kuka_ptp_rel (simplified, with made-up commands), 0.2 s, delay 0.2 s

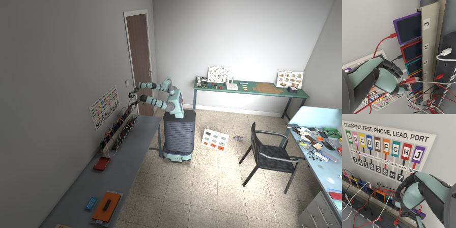R joints 122 16 -55 63 88 -85 112, 575 215 1151, 4 58 -81, 100 0 5, 0, tips 15 32 91, 16 43 92, 6 37 56. L joints 126 41 -109 99 104 -128 102, 591 178 982, 5 87 -49, -100 5 0, 28, tips 13 -19 105, 18 -59 105, 4 -60 106. Torso joints 156. Base. Camera -231 1957 2147, 14 -82 -55, -99 -17 -1

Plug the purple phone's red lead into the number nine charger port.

R: PTP_REL {A1 0.00, A2 -0.03, A3 0.00, A4 -0.06, A5 -0.01, A6 0.02, A7 -0.04}
R: GRIP(0.2)
L: PTP_REL {A1 1.72, A2 -0.52, A3 0.67, A4 -1.21, A5 1.87, A6 -0.63, A7 -1.21}
L: GRIP(27.6)
